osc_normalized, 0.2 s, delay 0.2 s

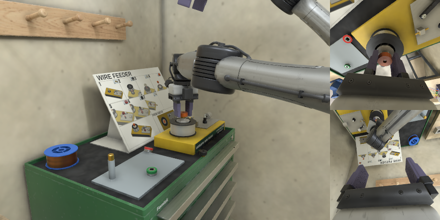R 554 -99 484, 34 -1 -94, 0 100 -1, 94. L 600 -139 127, 0 0 -100, -65 -76 0, 33. Base. Camera 208 663 351, 49 -84 -23, -86 -50 -1

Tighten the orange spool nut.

[0.000, 0.000, 0.000, 0.000, 0.000, 0.000, -1.00, -0.004, -0.002, 0.000, 0.000, -0.001, 0.679, -0.02, 0.000, 0.000, 0.000]
